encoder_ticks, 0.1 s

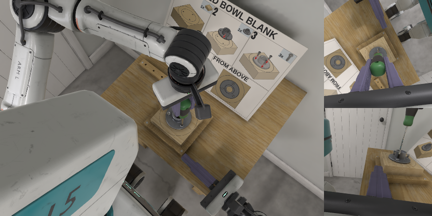R joints 38 74 -75 128 -20 28 -111, 307 -53 851, 9 98 -17, 100 -9 0, 0. L joints 127 17 -97 95 125 -92 -36, 381 25 1023, 0 0 -100, -93 38 0, 31. Torso joints 257. Base. Camera 196 -101 1641, 23 25 -94, 65 -76 -5
2481,2889,1197,3501,1826,2365,789,0,3490,2241,947,3126,3473,1004,1639,31,257,0,0,2048

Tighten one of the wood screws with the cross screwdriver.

2482,2890,1197,3503,1825,2364,791,0,3535,2234,895,3124,3513,1037,1902,0,256,0,0,2048
